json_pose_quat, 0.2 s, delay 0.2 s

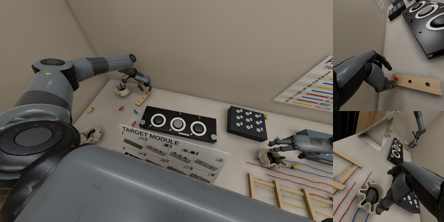R 392 -469 133, 0 0 -100, 8 100 0, 96, tips 17 -13 122, 29 102 125, 6 107 125, -13 40 67. L 619 331 66, 0 -1 -100, -39 92 0, 18, tips 17 -22 123, 26 -70 125, 6 -44 75, -13 -41 66. Base. Head 17 57. Camera 118 20 664, 52 16 -84, 29 -96 0
{"right": {"position": [0.392, -0.469, 0.133], "rotation": [0.000, -0.042, -0.999, -0.001], "gripper": 0.096, "thumb": [0.017, -0.013, 0.122], "index": [0.029, 0.102, 0.125], "middle": [0.006, 0.107, 0.125], "ring": [-0.013, 0.040, 0.067]}, "left": {"position": [0.619, 0.331, 0.066], "rotation": [0.002, 0.201, -0.980, 0.003], "gripper": 0.018, "thumb": [0.017, -0.022, 0.123], "index": [0.026, -0.070, 0.125], "middle": [0.006, -0.044, 0.075], "ring": [-0.013, -0.041, 0.066]}, "base": [0.000, 0.000, 0.000], "head": [0.299, 1.000]}

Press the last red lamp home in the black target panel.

{"right": {"position": [0.391, -0.469, 0.133], "index": [0.030, 0.106, 0.123], "ring": [-0.013, 0.040, 0.066]}, "left": {"position": [0.619, 0.333, 0.053], "rotation": [0.001, 0.202, -0.979, 0.001], "index": [0.026, -0.071, 0.125]}}
